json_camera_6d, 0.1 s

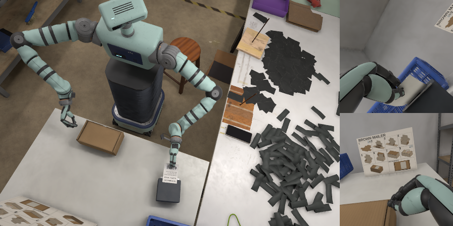R -502 65 1145, 61 70 37, -59 71 -38, 0, tips 10 42 102, 17 38 103, 2 42 104. L 9 274 1130, -12 99 9, -4 -10 99, 0, tips 13 -38 103, 17 -47 104, 3 -47 104. Base. Camera 1992, 10 -41 -91
{"right": {"position": [-0.502, 0.065, 1.145], "rotation": [0.534, -0.014, -0.845, -0.589, 0.711, -0.384], "gripper": 0.000, "thumb": [0.010, 0.042, 0.102], "index": [0.017, 0.038, 0.103], "middle": [0.002, 0.042, 0.104]}, "left": {"position": [0.009, 0.274, 1.130], "rotation": [-0.992, -0.113, -0.056, -0.044, -0.100, 0.994], "gripper": 0.000, "thumb": [0.013, -0.038, 0.103], "index": [0.017, -0.047, 0.104], "middle": [0.003, -0.047, 0.104]}, "base": [0.000, 0.000, 0.000]}

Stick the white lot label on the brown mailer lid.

{"right": {"position": [-0.502, 0.065, 1.145], "rotation": [0.533, -0.014, -0.846, -0.590, 0.711, -0.383], "gripper": 0.000, "thumb": [0.017, 0.066, 0.087], "index": [0.016, 0.023, 0.094], "middle": [0.004, 0.034, 0.099]}, "left": {"position": [0.010, 0.258, 1.124], "rotation": [-0.992, -0.114, -0.055, -0.044, -0.098, 0.994], "gripper": 0.000, "thumb": [0.014, -0.046, 0.100], "index": [0.017, -0.040, 0.102], "middle": [0.004, -0.043, 0.102]}, "base": [0.000, 0.000, 0.000]}
